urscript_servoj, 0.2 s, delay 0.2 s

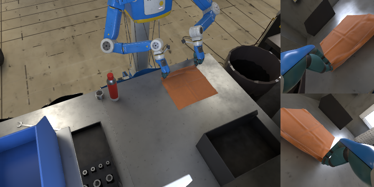R joints 20 32 -39 117 9 -85 53, 509 -109 43, 0 0 -100, 100 -2 0, 0, tips 15 39 125, 17 51 126, 7 45 62. L joints 23 46 -45 120 17 -79 59, 503 150 43, 0 1 -100, -100 2 0, 0, tips 15 -39 125, 17 -52 126, 6 -45 63. Torso joints 721. Base. Camera 1188 -585 999, -53 24 -82, 41 91 -1
servoj([0.3551, 0.5511, -0.6882, 2.0351, 0.1549, -1.4894, 0.9259]) # right
rq_move(255) # right
set_thumb([0.015, 0.039, 0.125]) # right
set_index([0.017, 0.051, 0.126]) # right
set_middle([0.007, 0.045, 0.062]) # right
servoj([0.4083, 0.7945, -0.7792, 2.0942, 0.3001, -1.3715, 1.0324]) # left
rq_move(255) # left
set_thumb([0.015, -0.039, 0.125]) # left
set_index([0.017, -0.052, 0.126]) # left
set_middle([0.006, -0.045, 0.063]) # left
set_torso([0.721])
set_base([0.000, 0.000, 0.0000])

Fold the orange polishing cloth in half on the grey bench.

servoj([0.4004, 0.5425, -0.6626, 2.0178, 0.1917, -1.5160, 0.9062]) # right
set_thumb([0.018, 0.063, 0.115]) # right
set_index([0.022, 0.029, 0.116]) # right
set_middle([0.007, 0.045, 0.063]) # right
servoj([0.4519, 0.7895, -0.7566, 2.0730, 0.3462, -1.3898, 1.0101]) # left
rq_move(254) # left
set_thumb([0.018, -0.065, 0.115]) # left
set_index([0.021, -0.029, 0.115]) # left
set_middle([0.006, -0.044, 0.063]) # left
set_base([0.000, 0.000, 0.0001])
